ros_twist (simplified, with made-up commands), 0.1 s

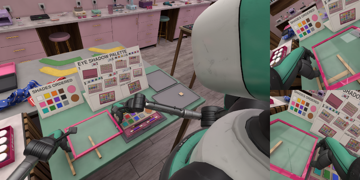R 468 -39 43, 4 27 -96, 99 -12 1, 27, tips 12 19 124, 13 78 125, 6 43 73, -10 40 65, -21 39 58. L 494 208 40, -3 -22 -97, -99 11 0, 28, tips 15 -18 125, 15 -77 125, 6 -44 74, -10 -40 66, -22 -39 59. Base. Camera 60 199 658, 56 -51 -66, -65 -76 3

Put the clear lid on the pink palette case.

right_twist: {linear: {x: -0.007, y: -0.019, z: 0.010}, angular: {x: 0.00, y: 0.00, z: 0.00}}
right_gripper: {position: 0.025}
right_thumb: {thumb_x: 0.000, thumb_y: 0.000, thumb_z: 0.000}
right_index: {index_x: 0.000, index_y: 0.000, index_z: 0.000}
right_middle: {middle_x: 0.000, middle_y: 0.000, middle_z: 0.000}
right_ring: {ring_x: 0.000, ring_y: 0.000, ring_z: 0.000}
right_little: {little_x: 0.000, little_y: 0.000, little_z: 0.000}
left_twist: {linear: {x: -0.003, y: -0.016, z: 0.004}, angular: {x: 0.00, y: 0.00, z: 0.00}}
left_gripper: {position: 0.025}
left_thumb: {thumb_x: 0.000, thumb_y: 0.000, thumb_z: 0.000}
left_index: {index_x: 0.000, index_y: 0.000, index_z: 0.000}
left_middle: {middle_x: 0.000, middle_y: 0.000, middle_z: 0.000}
left_ring: {ring_x: 0.000, ring_y: 0.000, ring_z: 0.000}
left_little: {little_x: 0.000, little_y: 0.000, little_z: 0.000}
cmd_vel: {linear: {x: 0.000, y: 0.000}, angular: {z: 0.00}}
